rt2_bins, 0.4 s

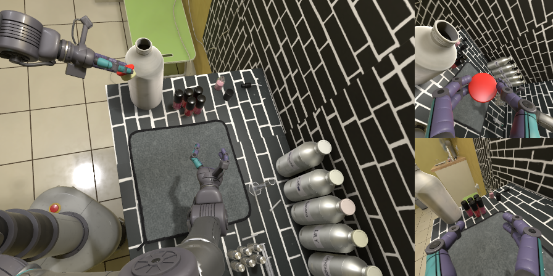R 407 -320 970, 83 40 -39, 36 -92 -16, 49, tips 0 -31 96, 8 30 97, -8 30 97. L 415 -90 1074, 52 -72 -45, -27 -64 72, 31, tips 0 21 96, 8 -21 97, -8 -20 97. Camera 192 -315 1545, 38 3 -92, 51 -84 19

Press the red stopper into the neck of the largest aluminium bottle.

0 140 109 106 107 151 56 103 128 128 128 128 128 128 128 128 128 141 143 135 176 112 118 207 128 128 128 128 128 128 128 128 128
